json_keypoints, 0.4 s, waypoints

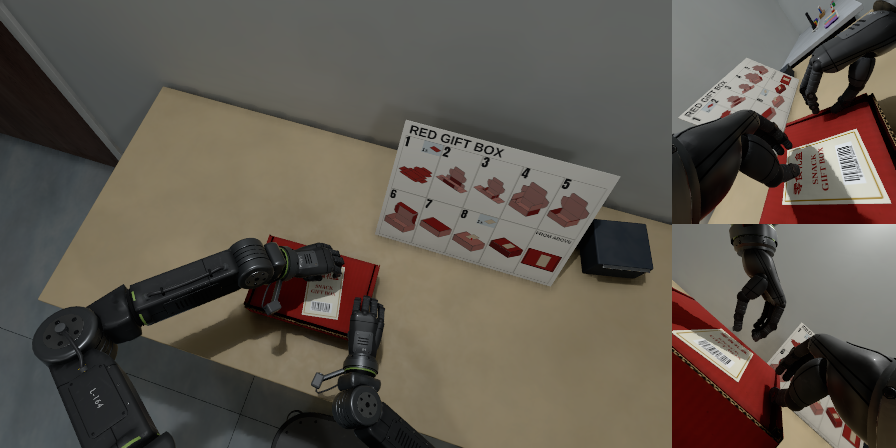R 433 38 96, 67 5 -74, 74 5 67, 17, tips 12 23 104, 18 53 105, 3 53 105, -10 54 102, -23 55 92. L 484 119 112, 10 -19 -98, -45 86 -22, 21, tips 13 -22 104, 18 -55 105, 3 -57 106, -11 -57 102, -23 -58 92. Base. Camera 220 43 1027, 38 8 -92, 21 -98 0
{"right": {"points": [352.5, 32.0, 184.7, 419.3, 37.4, 83.5, 446.7, 39.3, 108.4], "thumb": [12.2, 23.3, 103.9], "index": [17.7, 53.2, 105.3], "middle": [3.2, 52.8, 105.5], "ring": [-10.2, 53.8, 102.1], "little": [-22.8, 55.2, 91.9]}, "left": {"points": [471.3, 142.1, 229.4, 474.4, 136.7, 107.8, 492.9, 101.3, 116.7], "thumb": [12.5, -22.3, 104.3], "index": [18.2, -55.1, 105.5], "middle": [2.8, -56.7, 105.6], "ring": [-10.6, -57.4, 102.2], "little": [-23.3, -57.8, 92.0]}, "base": [0.0, 0.0, 0.000]}

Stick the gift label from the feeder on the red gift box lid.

{"right": {"points": [352.9, 32.2, 182.5, 412.5, 36.6, 74.9, 453.4, 39.7, 111.8], "thumb": [10.1, 4.8, 105.9], "index": [17.7, 52.6, 105.3], "middle": [3.2, 52.9, 105.5], "ring": [-10.2, 53.1, 102.2], "little": [-23.6, 54.7, 92.1]}, "left": {"points": [425.7, 145.7, 224.9, 432.8, 129.2, 104.2, 451.0, 90.7, 118.9], "thumb": [12.9, -20.3, 104.5], "index": [18.1, -57.3, 105.2], "middle": [2.9, -57.7, 105.8], "ring": [-10.9, -58.2, 102.3], "little": [-23.1, -60.3, 91.8]}, "base": [0.0, 0.1, 0.000]}
